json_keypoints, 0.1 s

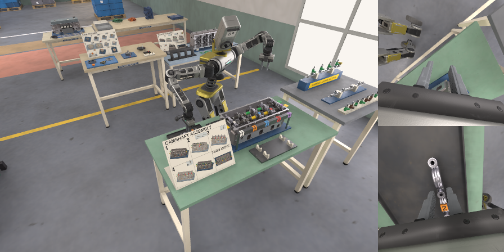R 104 -577 20, 0 0 -100, -89 45 0, 24. L 363 179 292, 0 0 -100, 98 18 0, 34. Base. Camera 828 -1565 1042, -46 63 -62, 82 57 -3
{"right": {"points": [104.7, -577.2, 139.7, 124.0, -587.4, 19.6, 84.3, -567.2, 19.8]}, "left": {"points": [362.7, 179.5, 412.4, 389.3, 184.2, 292.4, 336.3, 174.3, 292.4]}, "base": [0.0, 0.0, 0.000]}

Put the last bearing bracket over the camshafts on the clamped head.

{"right": {"points": [104.7, -577.3, 139.5, 114.6, -582.7, 19.5, 93.7, -572.1, 19.5]}, "left": {"points": [362.7, 179.4, 412.3, 389.3, 184.1, 292.3, 336.3, 174.2, 292.3]}, "base": [-0.1, -0.1, 0.000]}
